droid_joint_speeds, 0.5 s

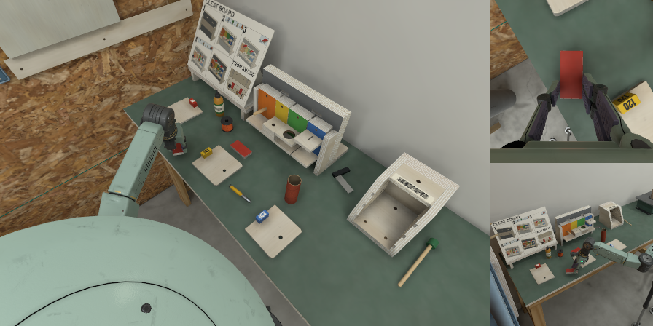R joints -109 91 77 78 101 83 -25, 479 638 47, 21 31 -93, 83 -56 0, 39. Torso joints 607. Base. Camera 218 -24 784, 41 46 -79, 72 -70 -3

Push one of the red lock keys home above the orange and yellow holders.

[0.01, 0.04, -0.03, -0.02, -0.03, 0.03, 0.01, 0.78, 0.000, 0.000, 0.000, 0.000]
